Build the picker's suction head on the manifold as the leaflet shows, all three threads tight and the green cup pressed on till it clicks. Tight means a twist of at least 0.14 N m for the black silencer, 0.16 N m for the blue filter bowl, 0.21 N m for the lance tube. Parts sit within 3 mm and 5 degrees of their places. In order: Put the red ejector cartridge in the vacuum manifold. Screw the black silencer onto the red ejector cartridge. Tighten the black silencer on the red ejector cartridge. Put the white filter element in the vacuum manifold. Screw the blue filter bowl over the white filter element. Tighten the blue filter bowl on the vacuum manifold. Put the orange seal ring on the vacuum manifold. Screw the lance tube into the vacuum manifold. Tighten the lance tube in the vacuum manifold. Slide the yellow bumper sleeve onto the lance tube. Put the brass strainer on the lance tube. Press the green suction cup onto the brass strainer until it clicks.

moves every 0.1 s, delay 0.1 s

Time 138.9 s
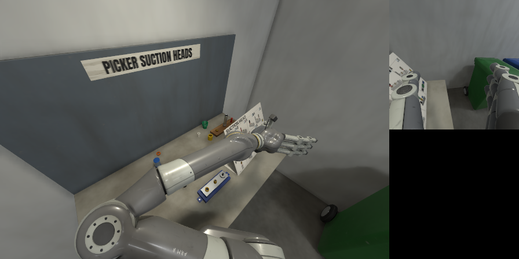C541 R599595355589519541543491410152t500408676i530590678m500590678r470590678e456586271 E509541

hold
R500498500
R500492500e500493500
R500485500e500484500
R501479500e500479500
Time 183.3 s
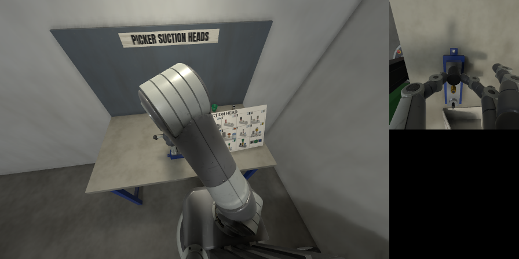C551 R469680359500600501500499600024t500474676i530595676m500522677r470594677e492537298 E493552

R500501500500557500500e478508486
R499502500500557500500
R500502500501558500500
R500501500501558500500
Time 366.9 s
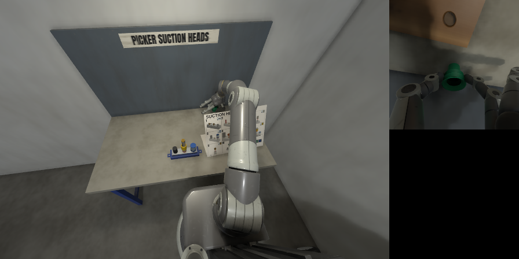C551 R545692469489594532405499468043t500465676i530623659m500532678r470624658e551584358 E493552

R500492500i500490508m500483495r500492506e495494497
R500492500t500512497i500491507m500482495r500492506e495495498
R499493500i500492505r500492506e498496498
R500495500i500495503r500492505
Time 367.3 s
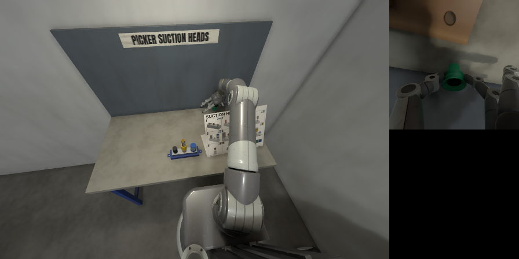C551 R545689469489594532405499468041t500466675i530614666m500531678r470615665e550583358 E493552

R500497500i500495503r500492505
Ri500492505r500492505
R500499500i500492505r500492505
Rr500492504
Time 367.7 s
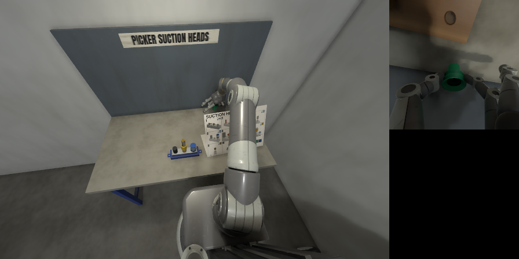C551 R545688469489594532405499468041t500466675i530605672m500531678r470604672e549582357 E493552

hold
hold
R498489497r500496501
R494477493
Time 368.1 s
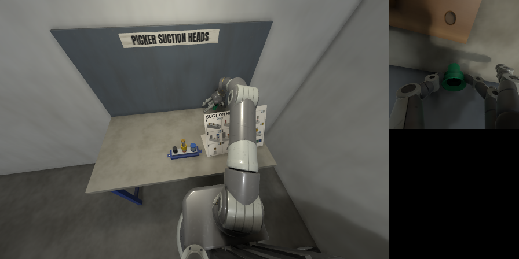C551 R545688469489594531405499468041t500466675i530601674m500531678r470597675e549582357 E493552

R488467486500499499500
R481463479499498499500
R475460472498498499500
R470460465498497499500
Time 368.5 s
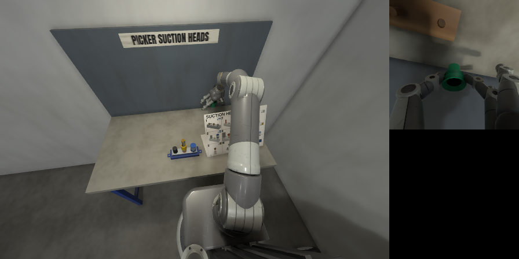C551 R538673462489594531406500466041t500466675i530601674m500531678r470594676e547569351 E493552

R467462461498497499500
R466465459498497499500
R465469457498497500500
R466471455498497500500
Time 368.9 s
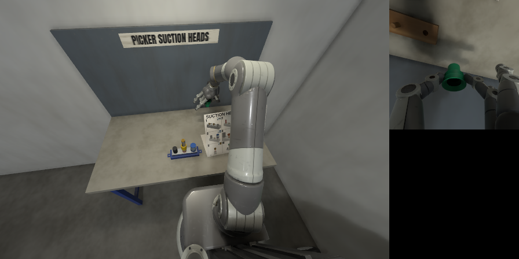C551 R524657444489595530408501462041t500466675i530601674m500531678r470594676e541550337 E493552

R466472454498497499500
R465474453498497499500
R465477451498497500500
R468479449499497501500
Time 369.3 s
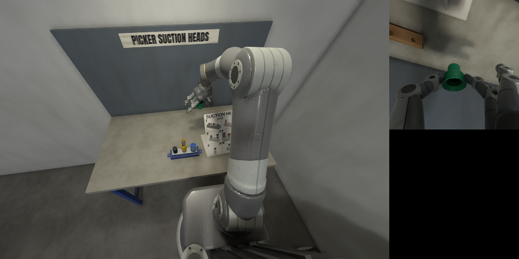C551 R511646427488595529409502458041t500466675i530601674m500531678r470594676e535536320 E493552

R470482447499497501500
R471484446
R473488444499498501500
R476492441499498501500
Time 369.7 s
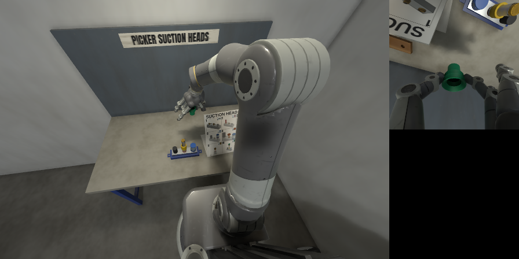C551 R496637400486595528411501455041t500466675i530601674m500531678r470594676e533526300 E493552

R481497440499498502500
R483501442
R486507447499499502500
R489513454
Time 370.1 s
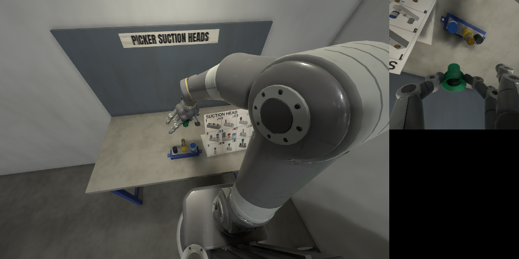C551 R487636375483594528412499452041t500466675i530601674m500531677r470594676e533521279 E493552

R493518465500499501500
R496520476
R497519487499500501500
R498516495
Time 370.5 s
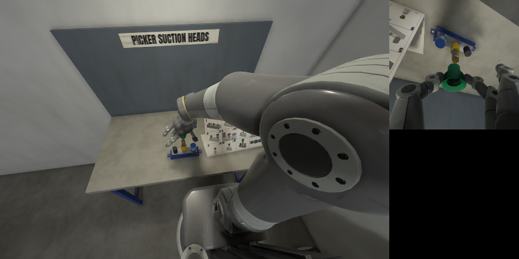C551 R484644361482594529412498452041t500466675i530601674m500531678r470594676e533521270 E493552

R500510499
hold
hold
R500500500
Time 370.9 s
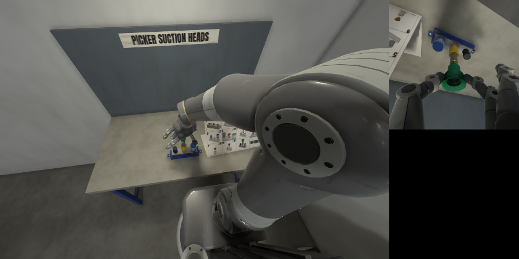C551 R484648360481594528412497452041t500466675i530601674m500531677r470594676e533521272 E493552

hold
hold
R500501500t500514496m500478493r500502500
R500503500t500522494i500501499m500467488r500503499
R500504500t500523493m500464486r500501500
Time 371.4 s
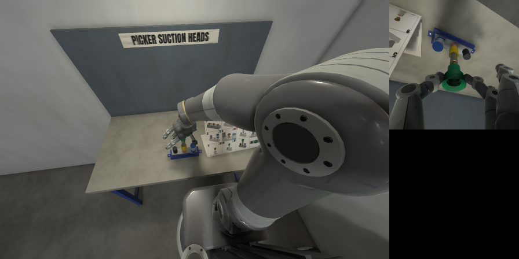C551 R484648360481594528412497452041t500466675i530601674m500531677r470595676e533521273 E493552

R500505500t500524493i500499500
R500505500t500524492i500497501r500499501
R500506500i500496502
R500509500i500496502r500499500
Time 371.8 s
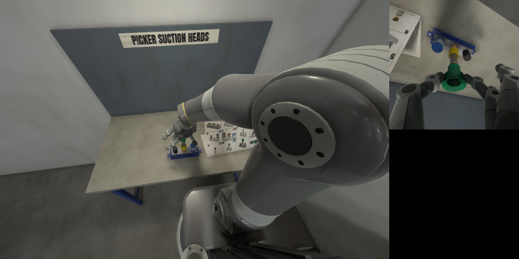C551 R484650360481594528412497452040t500467675i530600674m500530677r470596676e532521275 E493552

R500511500
R501511500
R501510500
R500507500
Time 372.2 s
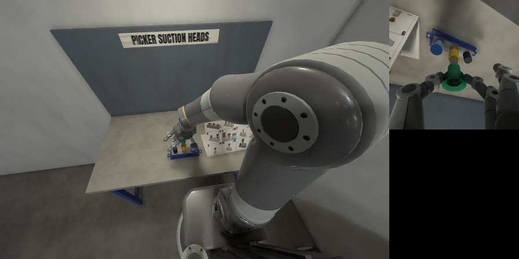C551 R484655360482594528412497452040t500467675i530596676m500530677r470595676e532521278 E493552

R500504500
R500503500
R500503500
hold
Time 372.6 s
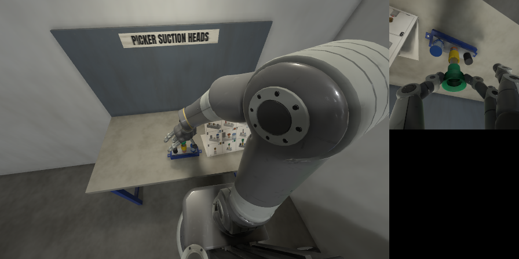C551 R484657360481594528412497452040t500467675i530596676m500530677r470595676e531522280 E493552

R500503500
hold
hold
R500501500
R500500500
R500499500
R500497500
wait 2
Rt500518495i500499500m500472490
Rt500506499m500490498
Rt500499500i500501500m500501500
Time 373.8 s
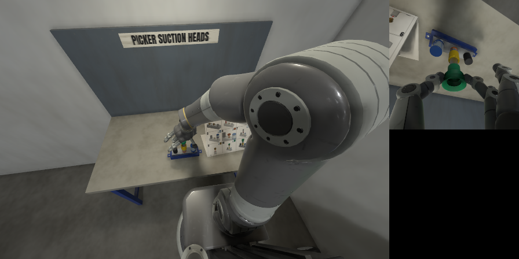C551 R484656360481594528412497452040t500467675i530595676m500530678r470595676e531521280 E493552

Rt500498500i500501500m500502500
R500499500t500497500m500503500
Rt500497500m500503500
Rt500488500i500514492m500512500r500514493
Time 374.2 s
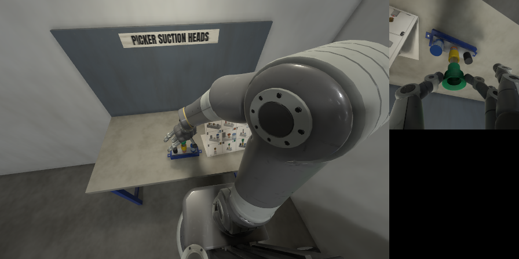C551 R484656360481594528412497452046t500464676i530596676m500533678r470595676e531521279 E493552

Rt500490500i500517490m500511500r500517491
Ri500516490m500508500r500517490
Ri500515489r500516489
Ri500512490r500513490
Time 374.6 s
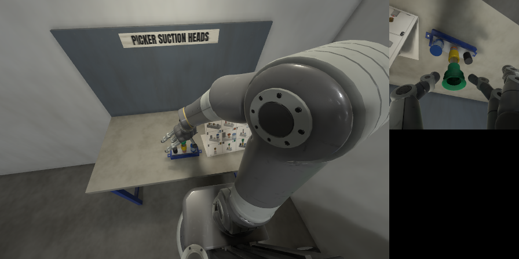C551 R484656360481594528412497452066t500454676i530613666m500544678r470612667e531521279 E493552

Ri500509493r500509492
Ri500505496r500505496
hold
Rr500501499
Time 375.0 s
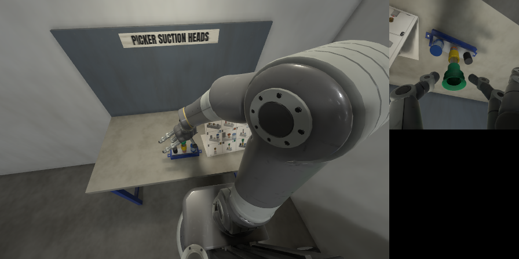C551 R484656360481594528412497452067t500454676i530625657m500544678r470625657e531521279 E493552

R500498500i500501499
R500488500i500502498r500501499
R501478500r500504496
R506470503
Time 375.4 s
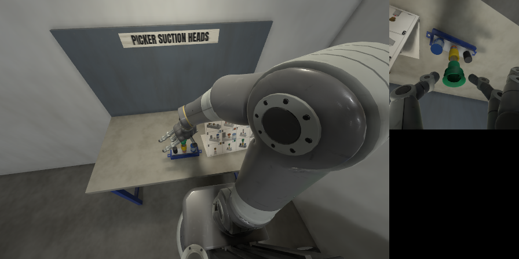C551 R484654360481594528412497452067t500453676i530623659m500544678r470621660e532521277 E493552

R513467508i500503497
R523473513r500504496
R531481517
R531487518
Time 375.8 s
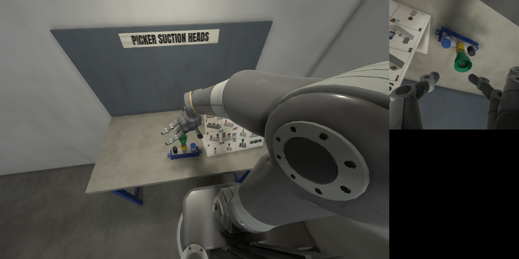C551 R492640364481594528412497452067t500453676i530623659m500544678r470622660e534521268 E493552

R526490516
R520494511
R514497508
R508499505
